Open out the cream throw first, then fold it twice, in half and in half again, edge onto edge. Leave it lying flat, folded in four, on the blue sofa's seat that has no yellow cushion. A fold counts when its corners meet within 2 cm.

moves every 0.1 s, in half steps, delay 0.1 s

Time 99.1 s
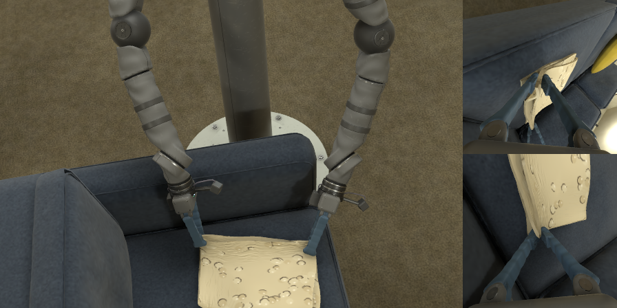C554 R445908476518589458498458409003e413793560 L515916470463567436499430428005e560804556

L488500498
L491494500
L491486500
L493486501
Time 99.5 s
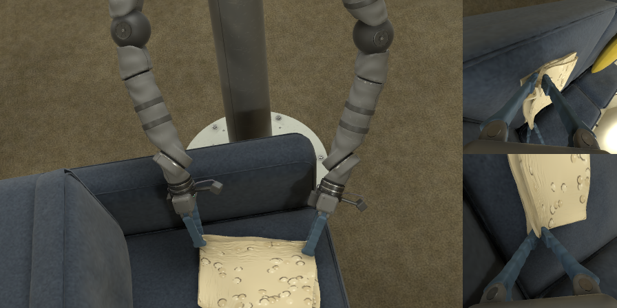C554 R444908476518589458498458409003e413793560 L514915470463567436499430428005e559805556

L496488500
hold
hold
hold
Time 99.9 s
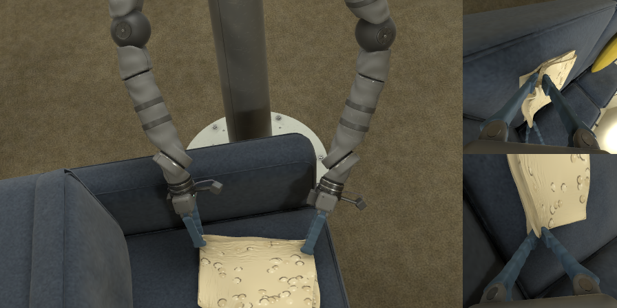C554 R444908475518589458499457410003e413793560 L514914470462567436499431428005e561805558

hold
L497500501489504503500
L496498503478508507500e485496477
L496496503469512509500e469500473
L496494503465514511500
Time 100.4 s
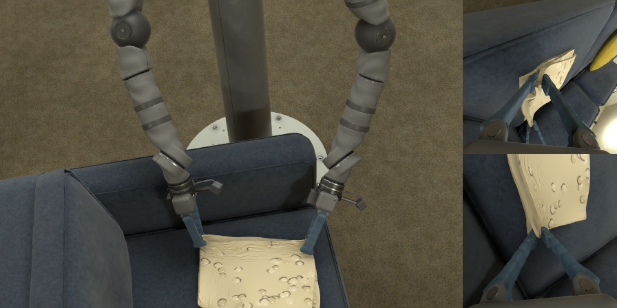C554 R444908476518589458499458409003e413793560 L513914470460564434499428431005e560804557

L496494503466514509500
L496494503469512509500
L495490502476508508500e380522492
L496490500e410516496
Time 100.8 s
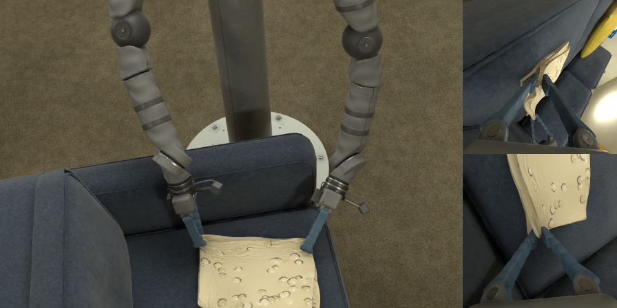C554 R444908476518589458499457410003e413793560 L513913470452547426499416447005e545807553

L496490498492502503500e449506498
hold
hold
hold
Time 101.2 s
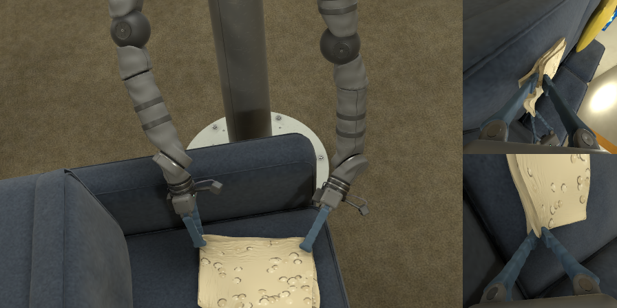C554 R444908476518589458499457410003e413793560 L513912470450543425499413450004e539808553

hold
L501502503510502503500
L502502505521506504500
L506502510532508508500
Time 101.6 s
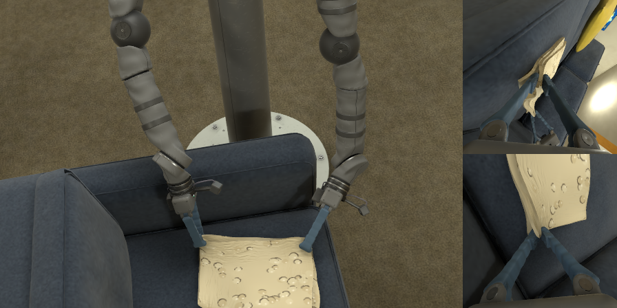C554 R444908476518589458499458409003e413793560 L512912470450544425499413450004e540808553

L504500513538510509500
L505502516539510507500
L506504514537510506500
L505506512533508506500
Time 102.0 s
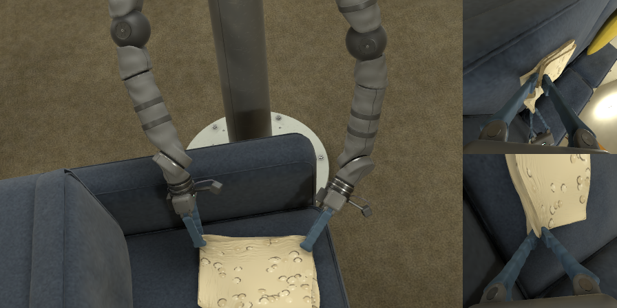C554 R444908476518589458499457410003e413793560 L513913472445554436500423436005e556803550

L504508509525506504500
L503512506517504502500
L503514504
L500512500
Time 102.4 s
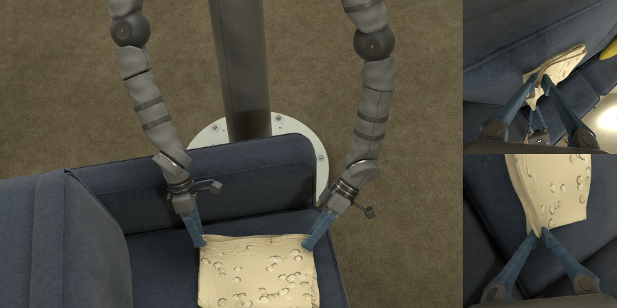C554 R444908476518589458499457410003e413793560 L514914473441561446499433425005e558799545

L499508497
L498504495
L498502490
L498502486
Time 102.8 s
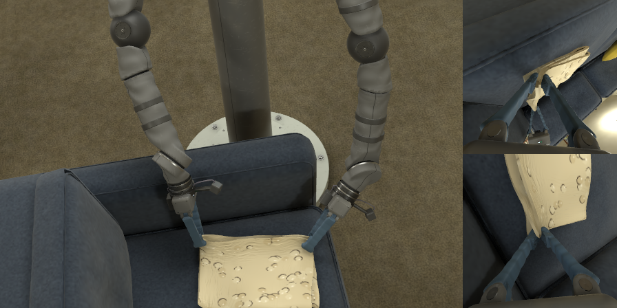C554 R444908476518589458499457410003e413793560 L514915473441562448499435424005e554800544

L498502486
L497502485
L497502485
L498500483
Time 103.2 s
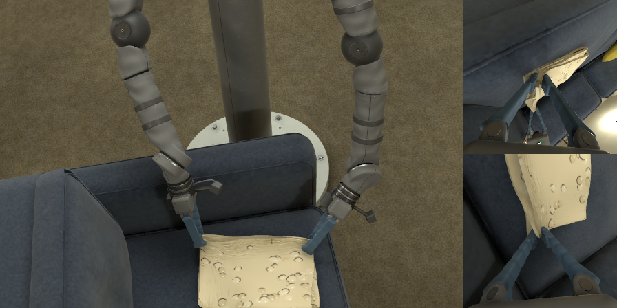C554 R444908476518589458499457410003e413793560 L514915471441562448499435424005e549801544

L496498482
L497498485
hold
L497498494
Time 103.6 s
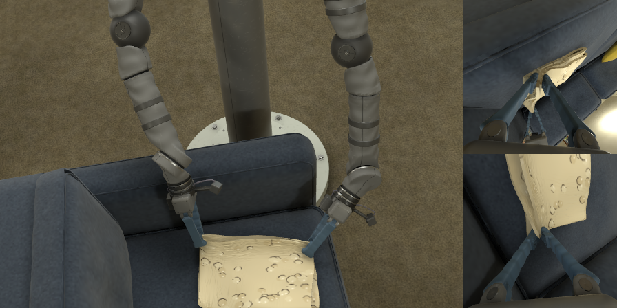C554 R445908476518589458499457409003e413793560 L514915469441562448499435424005e544802544

hold
hold
hold
hold
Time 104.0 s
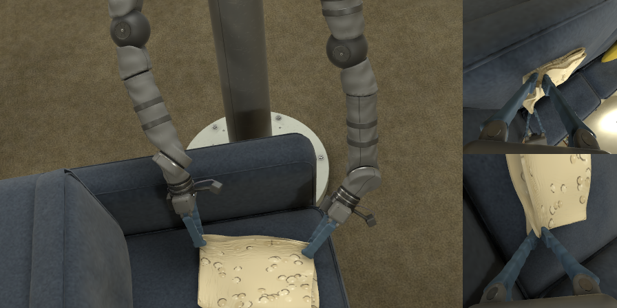C554 R444908476518589458499457410003e413793560 L514915469441562448499435424005e542803544

hold
hold
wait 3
L500500500495496497500e547488497
L498490499488494496500
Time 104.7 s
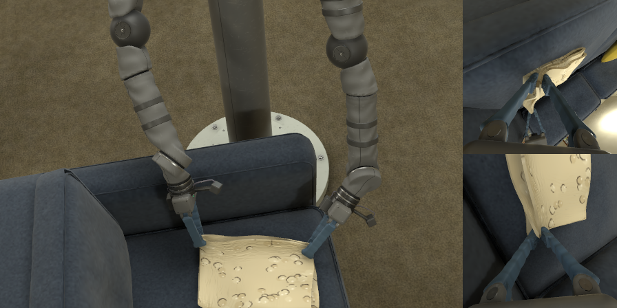C554 R444908476518589458499457410003e413793560 L514915469441562448499435424005e542803544

L496484498480494494500
L495480497474494493500
L493484496468492492500
L496488498463492492500
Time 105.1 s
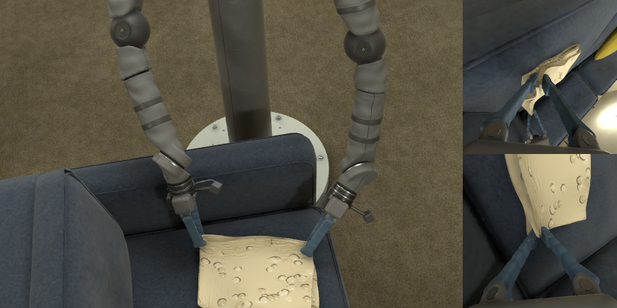C554 R444908476518589458499458409003e412793560 L513913468445558440499428431005e553801545

L496492500461490493500
L499494502463490494500
L498496504471492496500
hold
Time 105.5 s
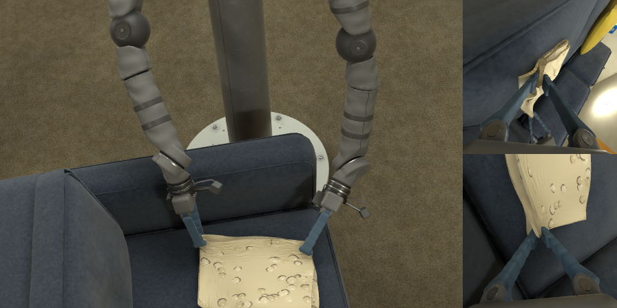C554 R444908476518589458499458409003e412793560 L512912468450546426499415448004e545807552

L499498502492498498500
hold
hold
hold
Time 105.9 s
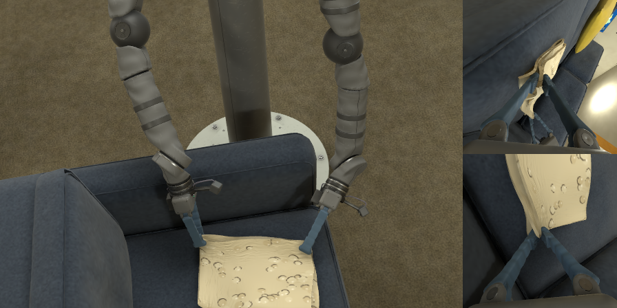C554 R444908476518589458499458409003e412793560 L512912469451543424499413451004e541808553

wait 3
R493504501 L501498498500500500520
R488504501 L501494498
L500492496
R491504500496498498500 L500490496
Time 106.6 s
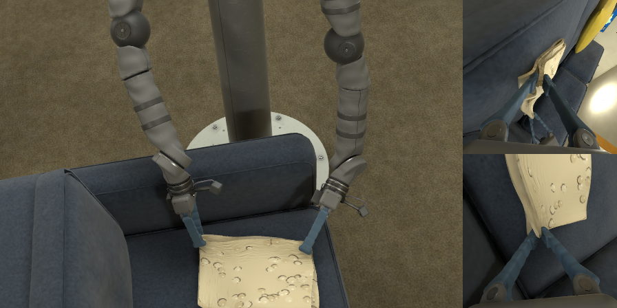C554 R444908475517589458498457410003e413793560 L512911468451544424499413451022e544807553

L501490494
L499490497
R496502503 L503492508
L501494521
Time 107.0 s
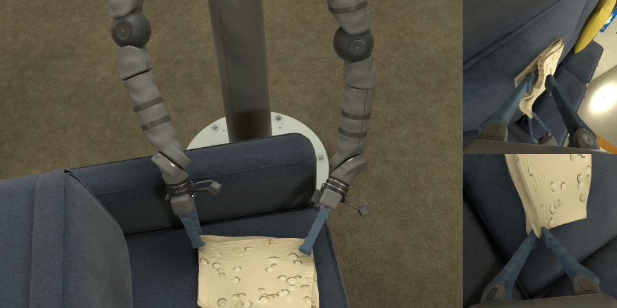C554 R443909475517589458499457410003e413793560 L512910468451544424499413451025e549806553

L504498531
L505498539
L510498537503500499500
L516498535505498498510
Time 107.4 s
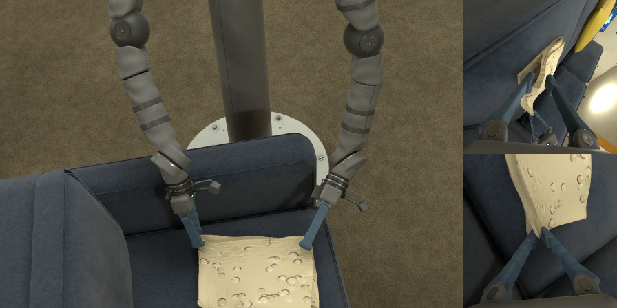C554 R443908475518589458499457410003e412793560 L513910471451544424499413451025e554806556

L527496525510496498500
L538496518515494497519e564480515
L549496510521492495500
L553498503527490491522
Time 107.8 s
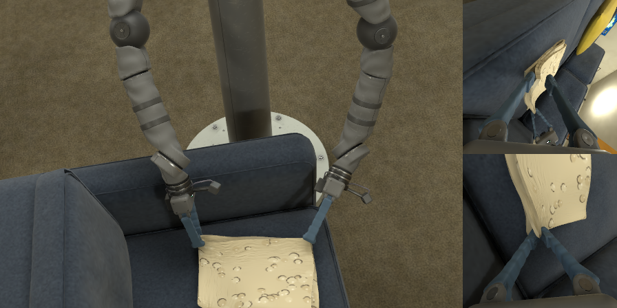C554 R443908475518589458499457410003e412793560 L516909476453548425499415447025e563805561

L551502497534488491500
L541504490538488488503
L530504486538488488500
L522504484535488489500
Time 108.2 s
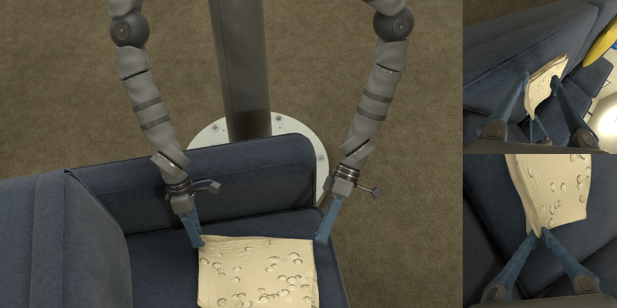C554 R443908475518589458499457410003e412793560 L524910476461561432499425434050e572801563

L522506489530490491500
L521506495522492493500
L519506498512496495500
hold
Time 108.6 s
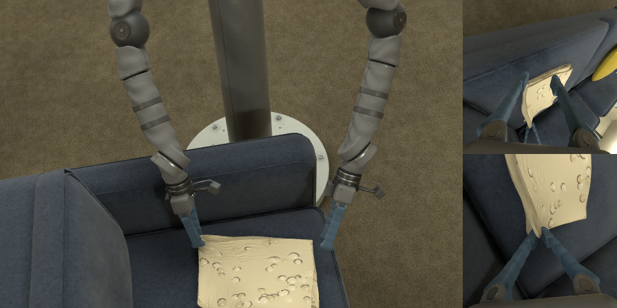C554 R443908475518589458499457410003e412793560 L527910474468574441499438422050e568806571

hold
L500500500
hold
hold
hold
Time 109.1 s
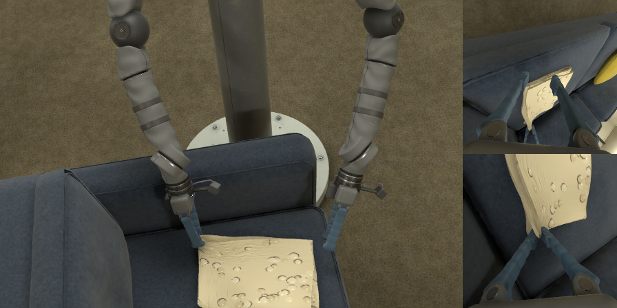C554 R443908475518589458499457410003e412793560 L528910474469576443499439421050e567806571

hold
hold
hold
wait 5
L506500505496502503506
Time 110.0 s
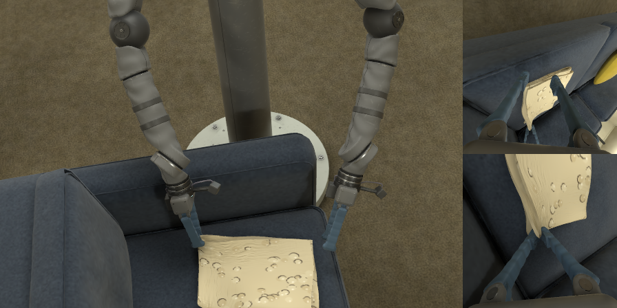C554 R443908475518589458499457410003e412793560 L528910474469576442499439421050e567806571

L509500509494504503500
L519500515493504505500e559454452
L523500516493504505500e565440426
L536502521493504505506e562430411
